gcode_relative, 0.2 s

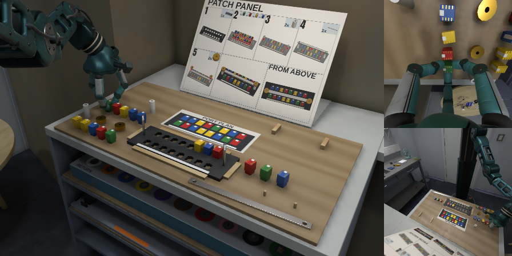R 659 33 36, 0 0 -100, -53 85 0, 15, tips 0 -17 152, 16 9 151, -11 6 149. Base. Camera -177 -289 464, 86 9 -51, 10 -99 0

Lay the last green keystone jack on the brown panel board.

G91 G1 X0.0 Y0.0 Z0.0 A0.0 B0.0 C0.0 S0.8
M100 (thumb) -0.5 -2.5 1.1
M100 (index) 3.5 3.0 2.7
M100 (middle) -1.8 1.4 0.5
